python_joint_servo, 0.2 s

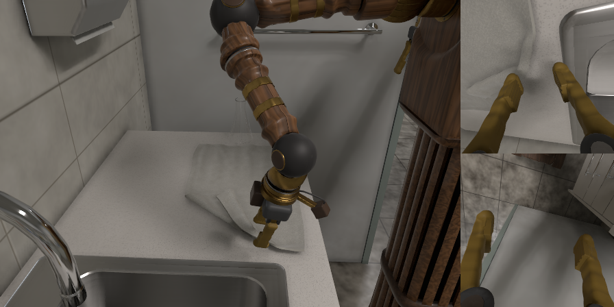R joints 117 2 58 107 111 56 -89, 363 28 258, 0 0 -100, 0 100 0, 100. L joints 140 96 -96 111 -65 72 57, -157 494 68, 24 21 -95, -97 0 -25, 40. Torso joints 642. Camera -712 521 538, 88 6 -47, 6 -100 -1
right.servo_j([2.039, 0.031, 1.020, 1.861, 1.932, 0.972, -1.556])
right.gripper.move(0.100)
left.servo_j([2.438, 1.676, -1.680, 1.929, -1.135, 1.251, 0.989])
left.gripper.move(0.040)
torso.move(0.642)

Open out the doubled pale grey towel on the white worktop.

right.servo_j([2.038, 0.032, 1.020, 1.860, 1.932, 0.972, -1.557])
left.servo_j([2.463, 1.447, -1.636, 2.140, -1.051, 1.074, 0.912])
